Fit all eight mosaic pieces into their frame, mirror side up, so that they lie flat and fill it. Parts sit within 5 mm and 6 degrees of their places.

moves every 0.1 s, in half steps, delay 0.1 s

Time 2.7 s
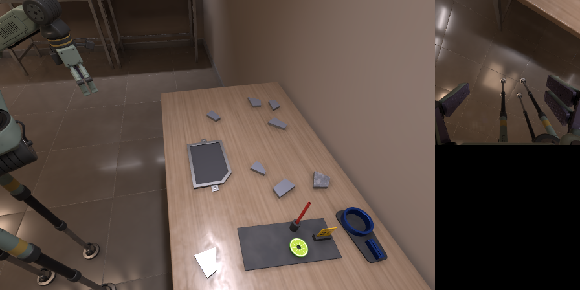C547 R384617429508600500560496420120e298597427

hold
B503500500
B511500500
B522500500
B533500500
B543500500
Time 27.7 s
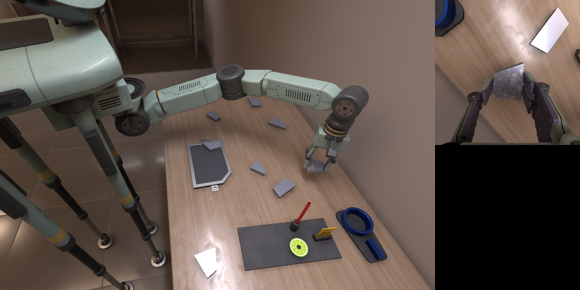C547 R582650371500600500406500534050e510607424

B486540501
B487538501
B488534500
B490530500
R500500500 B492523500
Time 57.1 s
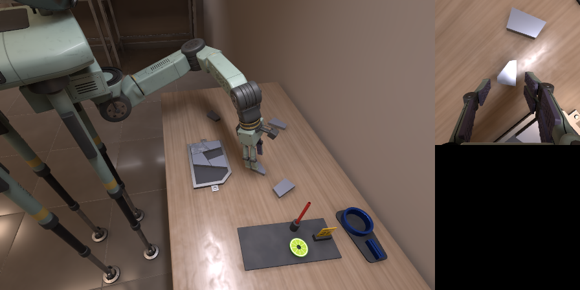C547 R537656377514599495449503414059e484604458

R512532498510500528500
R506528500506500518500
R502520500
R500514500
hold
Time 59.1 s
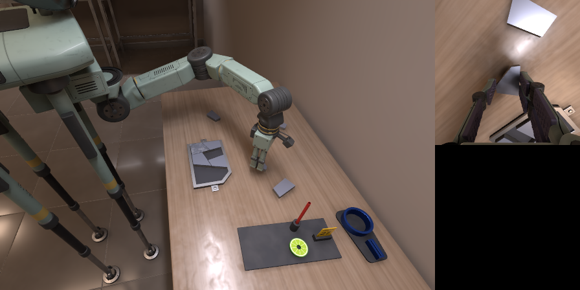C547 R539653377500600500448500414040e487603450

R498476500
R500496500
hold
hold
hold
R472500496500522500500
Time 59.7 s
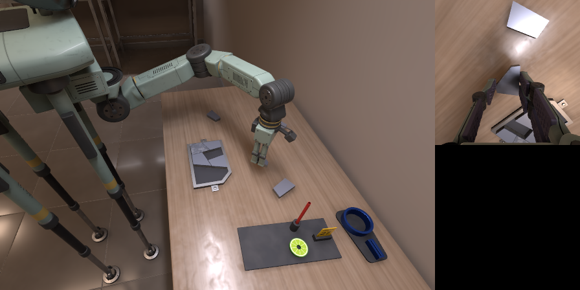C547 R539650377500600500448500414040e487602449

R442500491502546500500e494508522
R428498487500556498500
R428500485500558500500
R430500485500558502500
R428502485500558502500
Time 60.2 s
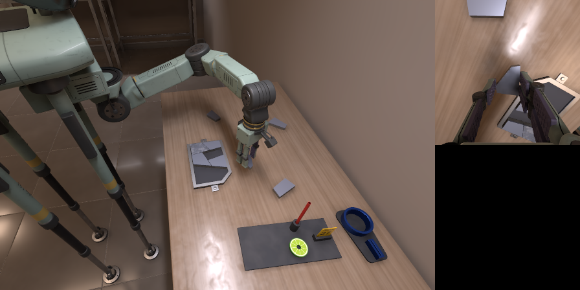C547 R524650374501600500417501444040e485603455

R428504487500556500500
R430510487500556500500
R440520489502552502500
R456528491500544502500
R474522494500526502500
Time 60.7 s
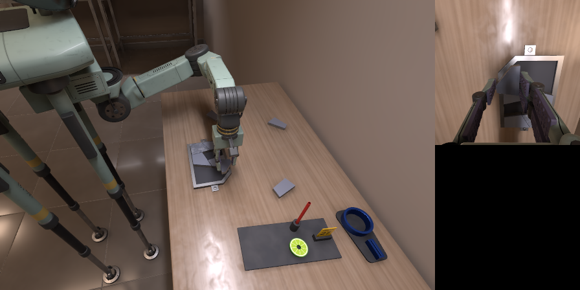C547 R505654370501600500400501494040e485607457

hold
hold
hold
hold
R500506500
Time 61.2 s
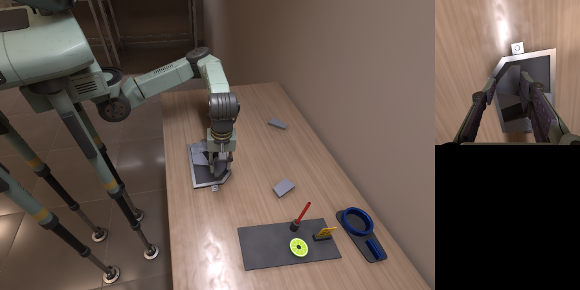C547 R504655370500600500400500497040e485607457

R500514498
R500520498500502500500
R500520500
R500518502
R502514502
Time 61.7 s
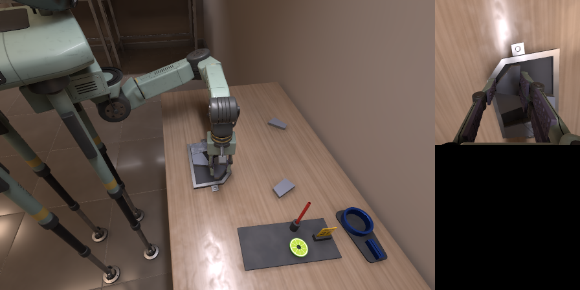C547 R504659370500600500400500498040e486610458

R504508500500496500500
R508504500500494500500
R510502502500494500500
R510500502500494500500
R506502502
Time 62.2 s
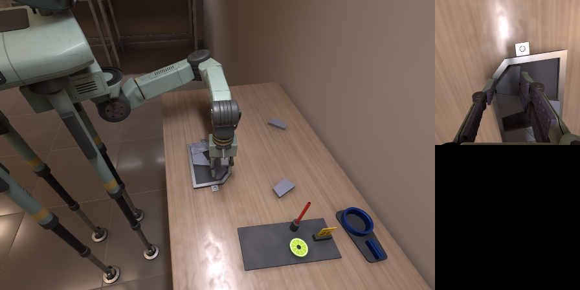C547 R506661370500600500400500494040e486610458

R502502500
hold
hold
R500502500500500500507
hold
hold
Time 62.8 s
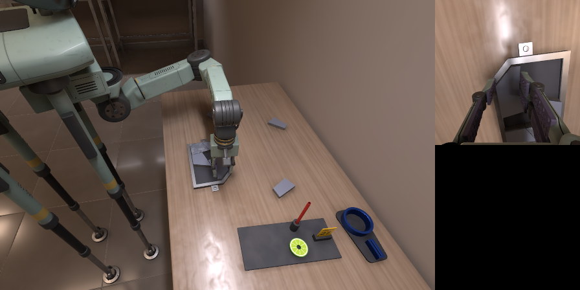C547 R506661370500600500400500493044e486610458

hold
R502482500498500496500
R504450498494502488500
R518436496490506480500
R542452489488508472500
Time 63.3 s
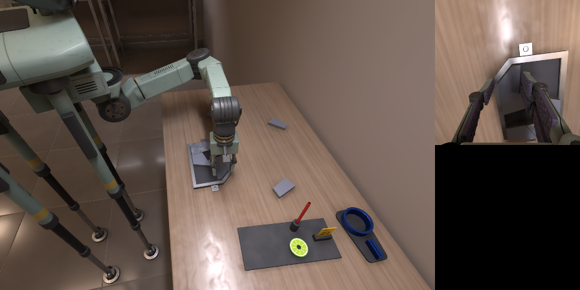C547 R508653370508600496400508495047e484606459

R564476483486508468519
R574490481486508466500e498514512
R574496481488508464500
R574498481488508464500
R570498481488508464500
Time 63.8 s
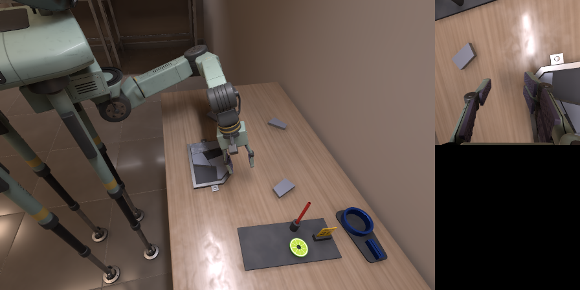C547 R526649365537592483407537500066e483608462

R572498483488508464500
R568500483490506464500
R564498485490504466500
R548500487492504474500
R524500494496502486500
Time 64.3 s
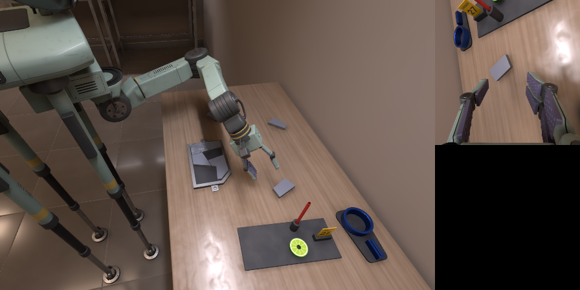C547 R542649362559577474421561500066e483612464

hold
hold
hold
R508506498510508506492
R516510494522518514500
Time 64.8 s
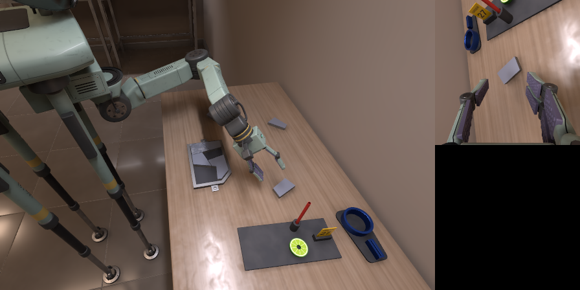C547 R544649361561575473423564501066e483612464

R518510490526522518500
R518508492524522518500
R518508492522522518500
R518510492522522518500
R520510492522524518500
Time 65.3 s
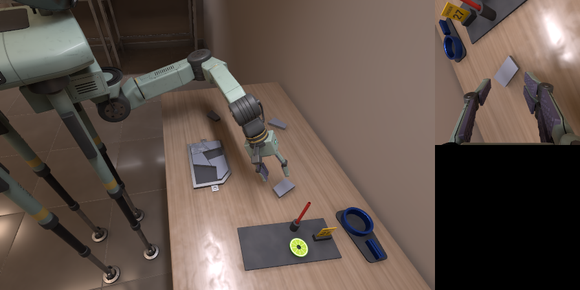C547 R549652359541589482417545532058e488608452

R520510492520524518500
R518508492518524518500
R518510492518526520500
R518510492518526520500
R518512492516526520500
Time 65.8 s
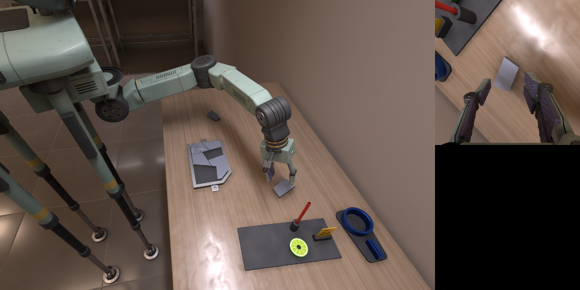C547 R554654357521597491421522558058e492609437

R516512492514526520500
R514516494514526520500
R508522496512524520500
R502526498510520518500
R502522500506512508500
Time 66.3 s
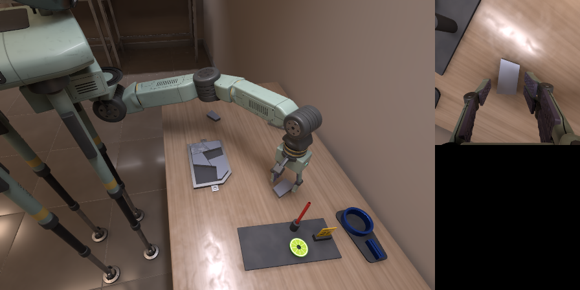C547 R557659355501600499434501575058e494612419

R502518500
R502512500500500500500
hold
R500502500
R500500500500500500478
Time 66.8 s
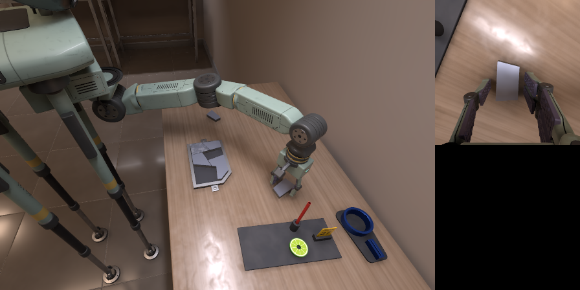C547 R557662355500600500436500577058e494613418

hold
hold
hold
hold
hold
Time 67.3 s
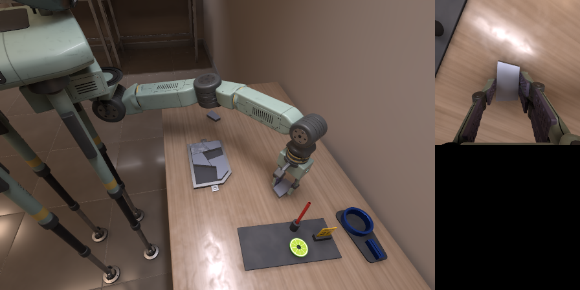C547 R557662355500600500436500577039e494613418

hold
R500498500
R500492500
R500474500
R498456500
R498444500
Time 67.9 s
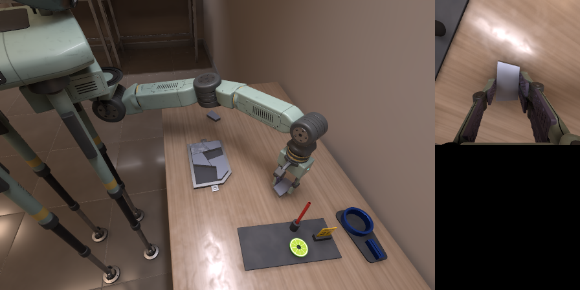C547 R557657355500600500436500577039e494611417

R500444500
R500464500
hold
hold
hold
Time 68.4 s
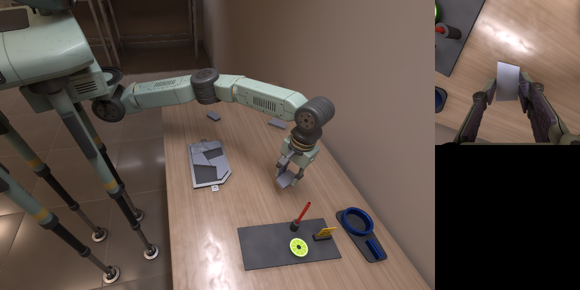C547 R557649355500600500436500577039e493607415

hold
R480500512500474498500
R462500524500446498500
R454498531500434500500
R452498529498434502500
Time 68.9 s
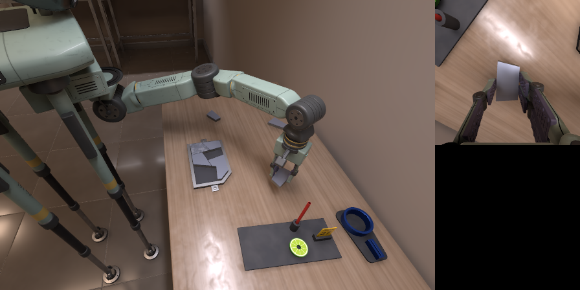C547 R551649359501600501415500553039e492606426

R450500529498434502500
R452500531500434500500
R452498531500432502500
R452498529500434502500
R450500531500432502500
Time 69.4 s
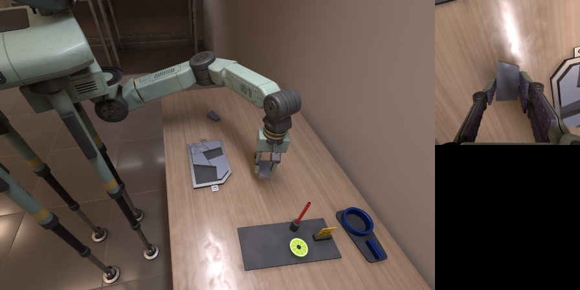C547 R538650367501600500400501495039e489603442

R452500529500434500500
R452500529498434500500
R452498531498434502500e481490546
R452500531500434502500
R454500529500436502500
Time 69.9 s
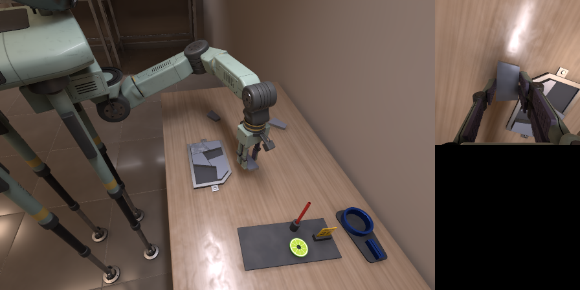C547 R525650375501600500421501439039e484599454

R452500529500434502500
R452500531500432502500
R452500531500434502500e481504542
R454500529500434500500e482510540
R454500529500434500500e476500540
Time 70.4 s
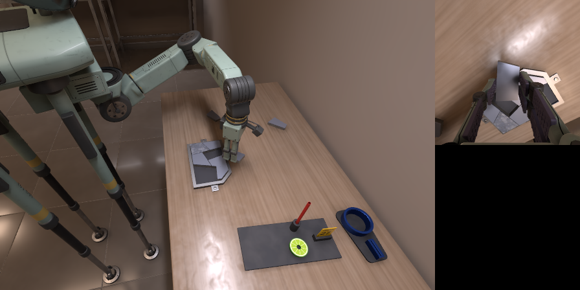C547 R513650382501600500470500405039e477597465

R452500531500434502500e478506538
R452504529500436502500e478508538
R456512527500434502500e472494534
R460520524500436500500e478506532
R468524520500444500500e490524528
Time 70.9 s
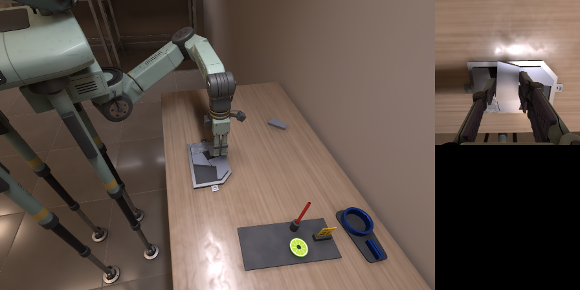C547 R501652390501600500529500404039e471597475

R482518512500466502500e498522516
Re500506504
hold
hold
R500500500500500500500
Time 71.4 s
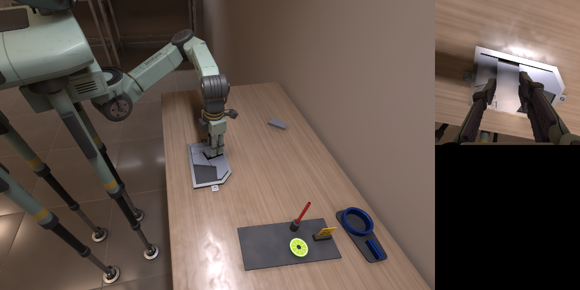C547 R498655391500600500544500410039e470599477

hold
R500504500
R500510500
R500514500
R500514500
R500514500
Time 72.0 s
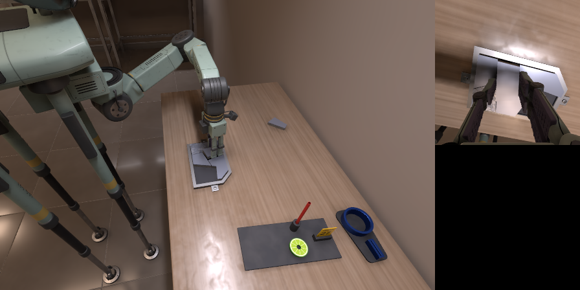C547 R498657391500600500543500410039e471600477

R500512500
hold
hold
R500500502
R500502502
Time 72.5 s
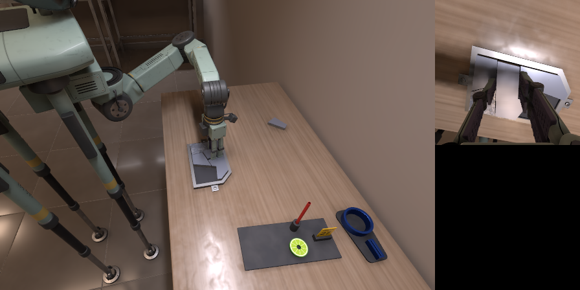C547 R498659391500600500543500410039e471601477

hold
hold
R500502500500502500507
hold
R500502500500500500500
hold
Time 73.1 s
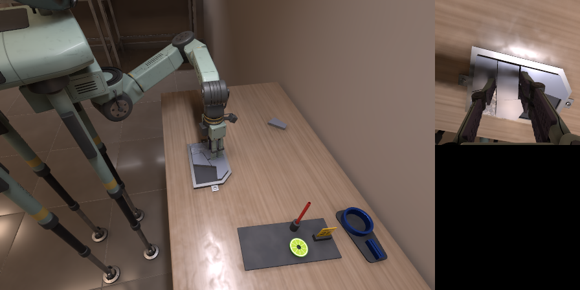C547 R498659391500600500543500410046e471601477

R500494500
R504464502498504492500
R514434510496506484500
R538446532496510476500
R567474553496512472523e463514544
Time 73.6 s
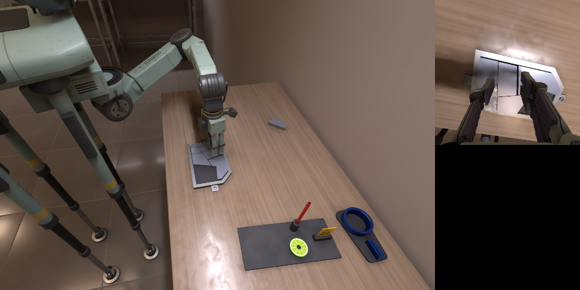C547 R501650393508600498540495408046e466598481

R579496561498512468500e463526548
R581500563502512466500e463524544
R579500563506512466500
R577500561508512466500
R575500561508510464500
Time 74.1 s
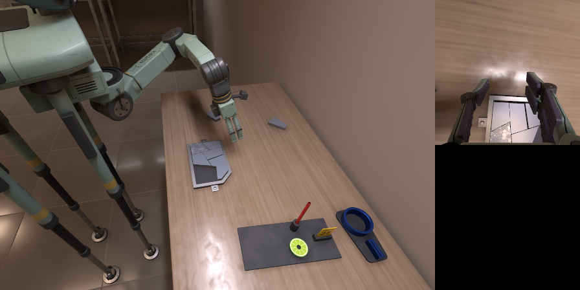C547 R521649409536593496526486405069e456604491

R573500559510510464500
R571500557512508466500
R571500557514508468500
R573500559516508474500
R575500561518506480500
